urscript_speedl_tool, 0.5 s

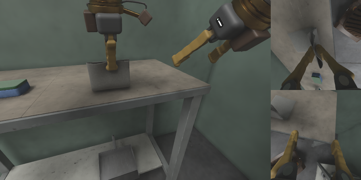R 156 62 293, -21 71 67, 96 0 29, 100. L -67 80 309, -7 97 24, 29 25 -93, 3. Camera 1019, 0 46 89, 100 1 0

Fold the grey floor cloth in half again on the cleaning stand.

speedl(in_tool([0.000, 0.000, 0.000, 0.00, 0.00, 0.00]), a=5) # right
rq_move(1) # right
speedl(in_tool([-0.001, -0.151, 0.045, -0.62, 0.00, 0.00]), a=5) # left
rq_move(255) # left
